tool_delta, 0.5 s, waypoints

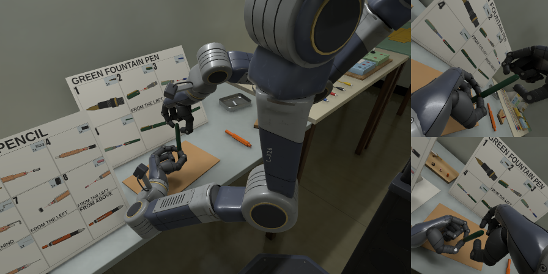R -74 444 623, 0 100 -7, -72 4 69, 15, tips 16 25 107, 18 66 108, 6 44 68, -10 41 60, -21 39 54. L -67 512 621, 72 -6 69, 68 -11 -72, 0, tips 18 -35 106, 19 -55 109, 6 -45 63, -10 -43 57, -20 -38 54. Base. Camera 611, 0 60 80, 100 0 0

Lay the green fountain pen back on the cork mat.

R497500471500500500499t501502499i500500500m500500506r500499506l500500506 L500500500500500500499t502481489i503517487m500500501r500501500l501500500 B500500500
